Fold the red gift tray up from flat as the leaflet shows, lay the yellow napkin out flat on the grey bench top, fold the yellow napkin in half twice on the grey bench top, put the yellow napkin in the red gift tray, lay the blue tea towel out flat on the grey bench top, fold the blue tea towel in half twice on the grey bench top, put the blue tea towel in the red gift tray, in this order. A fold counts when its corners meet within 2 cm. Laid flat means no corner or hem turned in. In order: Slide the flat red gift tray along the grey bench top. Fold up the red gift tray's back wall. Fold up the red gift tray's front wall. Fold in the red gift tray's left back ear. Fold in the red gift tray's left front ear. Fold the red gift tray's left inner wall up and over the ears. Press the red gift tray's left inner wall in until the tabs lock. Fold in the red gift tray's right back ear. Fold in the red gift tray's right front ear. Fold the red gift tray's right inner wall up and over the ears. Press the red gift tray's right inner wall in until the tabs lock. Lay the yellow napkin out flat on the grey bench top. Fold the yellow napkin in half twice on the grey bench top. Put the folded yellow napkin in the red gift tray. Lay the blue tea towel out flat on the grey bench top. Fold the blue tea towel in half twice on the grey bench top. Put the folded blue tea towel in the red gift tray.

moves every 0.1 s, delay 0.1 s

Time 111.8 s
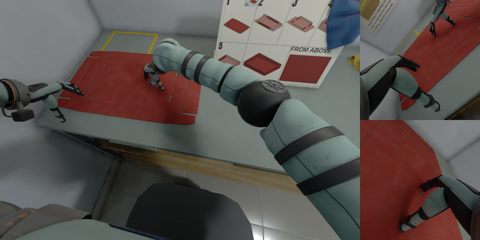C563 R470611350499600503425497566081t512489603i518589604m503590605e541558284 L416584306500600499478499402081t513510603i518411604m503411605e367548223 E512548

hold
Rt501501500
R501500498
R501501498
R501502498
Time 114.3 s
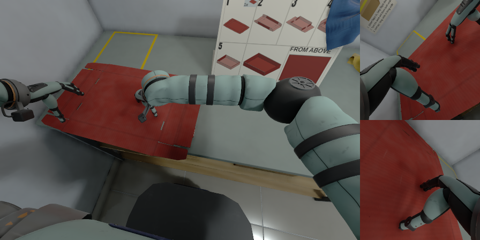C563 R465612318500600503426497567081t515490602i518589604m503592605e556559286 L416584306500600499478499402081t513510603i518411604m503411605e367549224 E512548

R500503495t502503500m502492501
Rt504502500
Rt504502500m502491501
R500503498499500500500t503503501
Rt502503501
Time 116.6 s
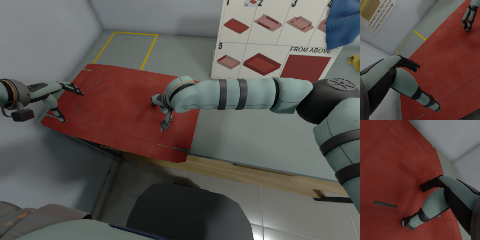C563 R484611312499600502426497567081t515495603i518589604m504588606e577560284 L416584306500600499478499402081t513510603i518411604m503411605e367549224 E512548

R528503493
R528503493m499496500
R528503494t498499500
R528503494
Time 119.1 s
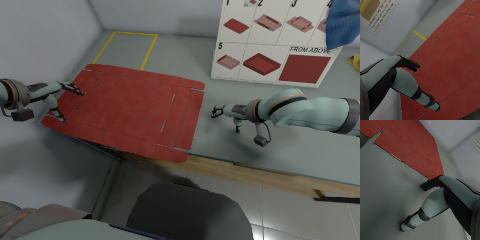C563 R538612300499600502423498563081t513490603i518589604m503591605e622551255 L416584306500600499478499402081t513510603i518411604m503411605e367549224 E512548

R489484502m500494501
R477482504499499499500m501502499
R468486506500498499500m501504499
R462492508500497500500m500505499
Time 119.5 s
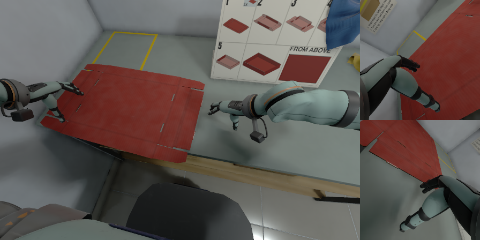C563 R533607302500600501422499563081t513489603i518589604m503584607e618549260 L416584306500600499478499402081t513510603i518411604m503411605e366549223 E512548

R459495509500496500500m500503499
R460497509500496500500
R460497508500497500500
R459497508500497500500
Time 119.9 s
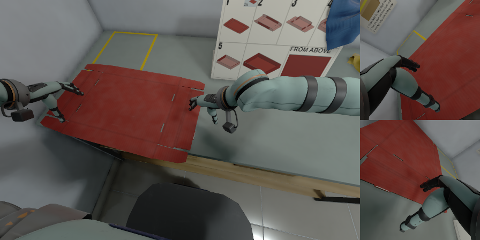C563 R513605306501600500419501558081t513489603i518589604m503589605e601551275 L416584306500600499478499402081t513510603i518411604m503411605e367549223 E512548

R458497508501496500500
R459498508501496500500
R460498508501497500500
R461497509501497500500
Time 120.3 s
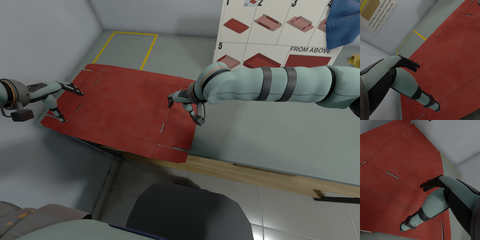C563 R497605310502600500416502554081t513489603i518589604m503589605e588551282 L416584306500600499478499402081t513510603i518411604m503411605e367549223 E512548

R460498509500496501500
R460500509500496501500
R460502509501497500500
R460505510501497501500
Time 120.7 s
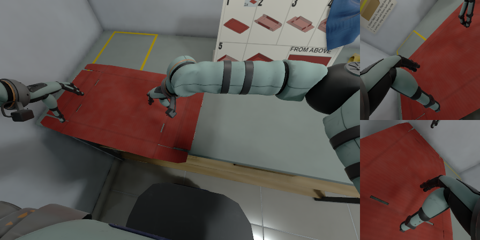C563 R477605315502600499413503549081t513489603i518589604m503589605e565552287 L416584306500600499478499402081t513510603i518411604m503411605e367548223 E512548

R465506509501497501500
R474504507501498501500
R484502505501499501500
hold
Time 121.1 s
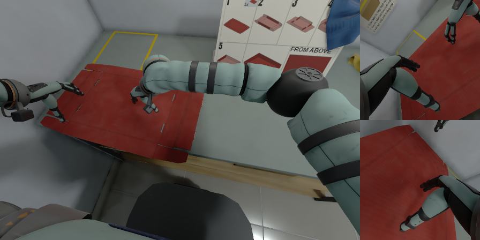C563 R464607318502600499411503546081t513489603i518589604m503589605e554555287 L416584306500600499478499402081t513510603i518411604m503411605e367548223 E512548

hold
hold
hold
hold
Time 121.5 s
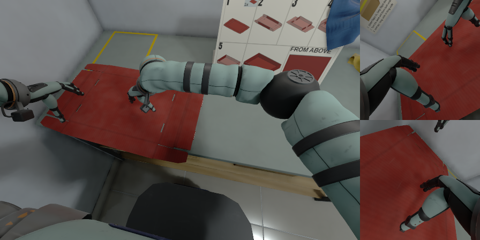C563 R462608319502600500411502545081t513489603i518589604m503589605e552555287 L416584306500600499478499402081t513510603i518411604m503411605e367548223 E512548

R500499499
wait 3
Rt500499500i500501499
Rt500494498i500507497m500504499
Rt498487493i500515491m500511494
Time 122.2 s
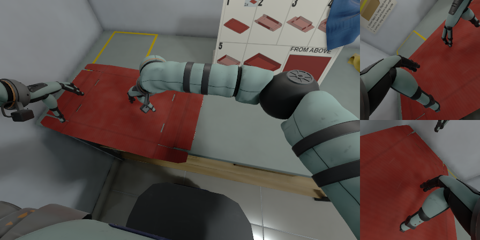C563 R462608319502600500411502545081t513489603i518589604m503590605e552555286 L416584306500600499478499402081t513510603i518411604m503411605e367548223 E512548

Rt499483489i500517488m500514491
Rt500485488i500513490m500514490
Ri500509492m500512491
Rm500508494
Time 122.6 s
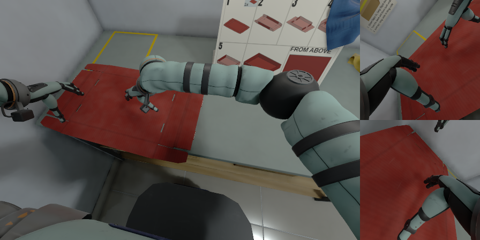C563 R462608319502600500411502545081t512471592i518607593m503604596e552555286 L416584306500600499478499402081t513510603i518411604m503411605e367548223 E512548

Rt501498498
hold
R501500499
R501502499501499500500
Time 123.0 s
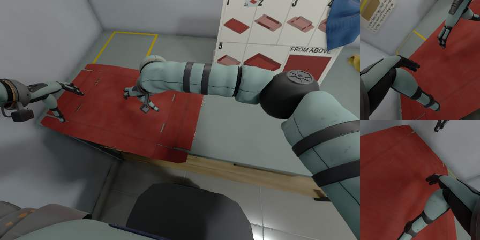C563 R462608319502600500411502545081t513469589i518610590m503611591e552555286 L416584306500600499478499402081t513510603i518411604m503411605e367548223 E512548

R501506498501499501500
R501510498
R501510498501500501500
R501507498
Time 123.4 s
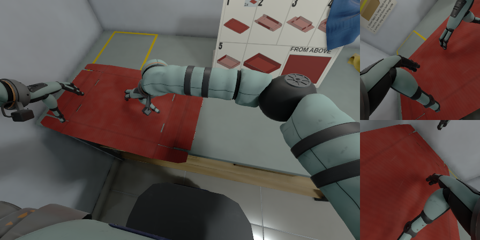C563 R462612319501600501410500545081t513469589i518610590m503611591e552558286 L416584306500600499478499402081t513510603i518411604m503411605e367548223 E512548

R500504499
R500501499
hold
hold
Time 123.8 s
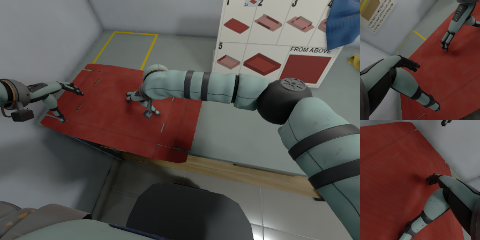C563 R462614319500600501410500544081t513469589i518610590m503611591e552559286 L416584306500600499478499402081t513510603i518411604m503411605e367548223 E512548

R501499499
R501500499
R501501499
R501502499
R501502499
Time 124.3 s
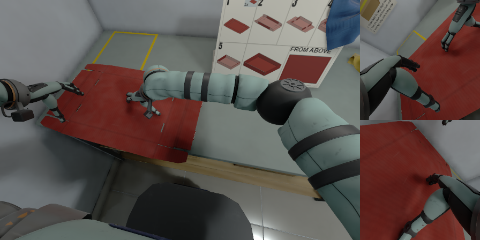C563 R462615319500600501410500544081t513469589i518610590m503611591e552560286 L416584306500600499478499402081t513510603i518411604m503411605e367548223 E512548

R501502499
R501502499
hold
hold
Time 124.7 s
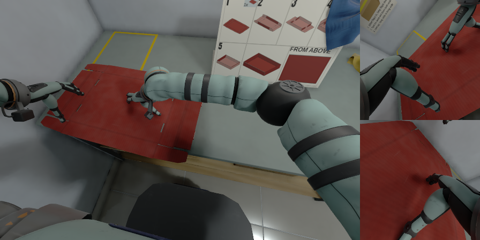C563 R462615320500600502410499545081t513468589i518610590m503611590e552561286 L416584306500600499478499402081t513510603i518411604m503411605e367549224 E512548

hold
Ri504503499m500510495
Rm501503501
R500501499i503503498m501500503
Ri502504498m500501503
Rm500500503
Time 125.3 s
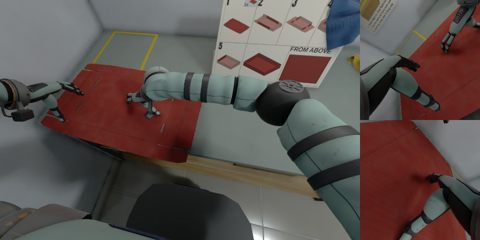C563 R462615320501600501410500545081t513468589i521613588m504617589e552560286 L416584306500600499478499402081t513510603i518411604m503411605e367548224 E512548

Ri501504497m500499504
Ri500501499m500500503
Rm500501501
Rm500505498
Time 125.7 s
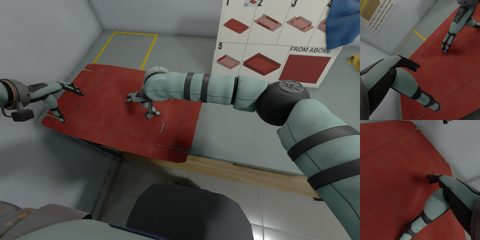C563 R462615320500600502410499545081t513468589i522618585m503619592e552561286 L416584306500600499478499402081t513510603i518411604m503411605e367549224 E512548

Rm500508493
hold
hold
Rm500500499
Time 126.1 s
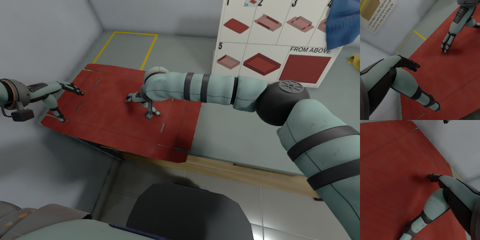C563 R462616319501600501410500545081t513468589i522617585m503626586e551560286 L416584306500600499478499402081t513510603i518411604m503411605e367549223 E512548

R501501499500499499500m500498501
R500501499499499498500m500498502
R500501499
R501502498i499501498m500498503
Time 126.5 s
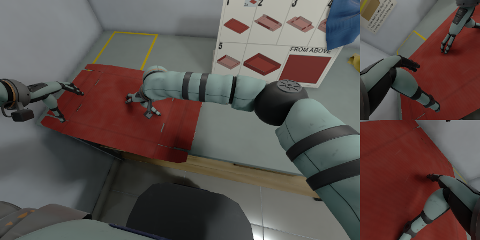C563 R462616319503600500410503544081t514468589i522618585m503626585e550560286 L416584306500600499478499402081t513510603i518411604m503411605e367548224 E512548

R505502498i499503495m501496504
R510502497i499504494m501495506
R517502496500499500500i500500499m502492507
R523502495i500498503m501490509
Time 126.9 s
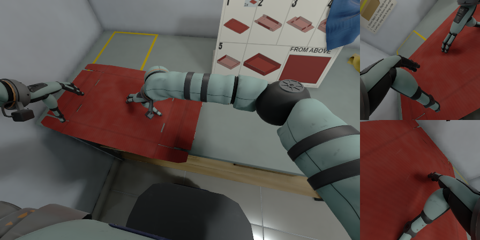C563 R465616319503600500410503544081t514468589i521621580m504627585e555560286 L416584306500600499478499402081t513510603i518411604m503411605e367548224 E512548

R525502494500499500500i501497505m500488510
R525503494
R524503494499499500500
R523503494
